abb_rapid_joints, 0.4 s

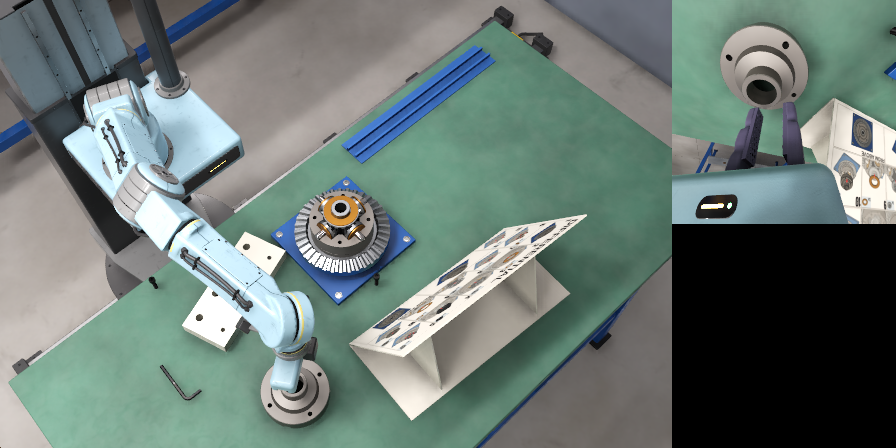R joints 20 60 41 49 -64 95 -56, 737 -69 112, 1 0 -100, -61 79 -1, 25. Torso joints 488. Base. Camera 1176 -290 1453, -39 30 -87, 66 75 -4
MoveAbsJ [20.2,59.8,40.5,49.4,-63.5,95.2,-56.3], vmax, fine, tool0;
g_MoveTo 24.9;
Set_torso [487.9];
Set_base [0.0,0.0,0.0];

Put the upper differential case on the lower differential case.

MoveAbsJ [20.4,60.1,40.3,50.8,-63.2,93.9,-54.1], vmax, fine, tool0;
g_MoveTo 63.9;
